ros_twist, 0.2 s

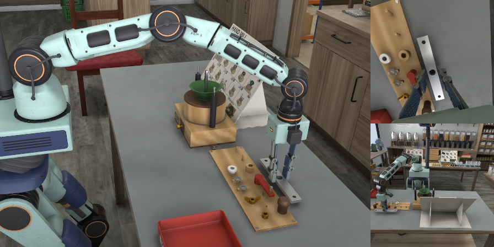R 664 -228 837, 0 0 -100, 100 1 0, 30. Base. Camera 141 -1052 1521, 24 84 -49, 96 -27 2

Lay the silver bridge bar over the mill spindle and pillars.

twist: {linear: {x: -0.029, y: 0.095, z: 0.169}, angular: {x: 0.00, y: 0.00, z: 0.00}}
gripper: {position: 0.000}
cmd_vel: {linear: {x: 0.000, y: 0.000}, angular: {z: 0.00}}
